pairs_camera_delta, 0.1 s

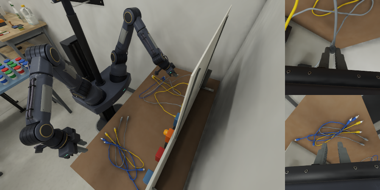R -273 242 598, 33 52 79, -40 -68 61, 25. L 260 -161 1014, 67 38 64, -19 -74 64, 13. Base. Camera 1652, -6 -65 -76

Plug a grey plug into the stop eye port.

R: position x=+0 y=+0 z=+0 | L: position x=+26 y=-19 z=+1 rotation rx=+0.5 ry=+6.3 rz=+6.8 grip=-13
